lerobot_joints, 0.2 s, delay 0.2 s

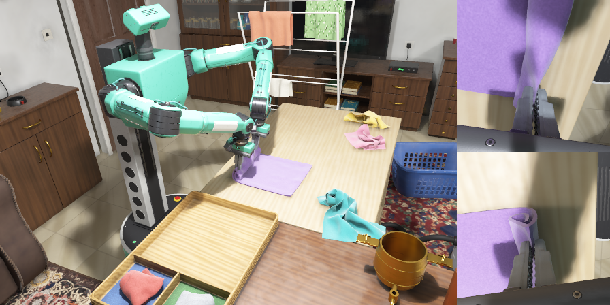R joints 98 25 -115 102 -79 70 -21, 525 -78 839, -13 -1 -99, -99 -4 13, 5. L joints 100 28 -117 104 100 -68 -17, 521 104 839, -13 0 -99, -99 -4 13, 4. Torso joints 586. Base. Camera 1141 -1219 1668, -43 75 -51, 88 46 -7
{"right_j1.pos": 97.9, "right_j2.pos": 24.8, "right_j3.pos": -115.0, "right_j4.pos": 101.6, "right_j5.pos": -79.4, "right_j6.pos": 69.9, "right_j7.pos": -20.5, "right_grip.pos": 4, "left_j1.pos": 99.6, "left_j2.pos": 28.1, "left_j3.pos": -117.4, "left_j4.pos": 104.3, "left_j5.pos": 100.4, "left_j6.pos": -67.9, "left_j7.pos": -17.0, "left_grip.pos": 4, "t1.pos": 586.3, "forward.pos": 0.0, "left.pos": 0.0, "turn_left.pos": 0.0}

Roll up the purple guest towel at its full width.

{"right_j1.pos": 93.2, "right_j2.pos": 20.6, "right_j3.pos": -111.9, "right_j4.pos": 84.8, "right_j5.pos": -64.6, "right_j6.pos": 82.4, "right_j7.pos": -34.6, "right_grip.pos": 0, "left_j1.pos": 94.5, "left_j2.pos": 24.8, "left_j3.pos": -113.6, "left_j4.pos": 87.9, "left_j5.pos": 116.2, "left_j6.pos": -80.0, "left_j7.pos": -32.2, "left_grip.pos": 1, "t1.pos": 586.7, "forward.pos": -0.1, "left.pos": 0.0, "turn_left.pos": 0.0}
